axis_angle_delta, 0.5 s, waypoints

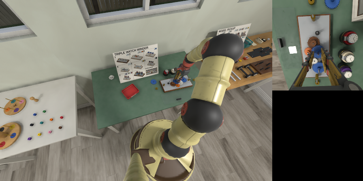R 557 -266 72, 0 0 -100, 99 14 0, 29. Base. Camera 42 182 887, 47 -4 -88, -9 -100 0

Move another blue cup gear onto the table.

position: 0.1 -0.1 -1.0; rotation: -1.00 0.05 -0.07 0.1
base: 0.0 0.0 0.0
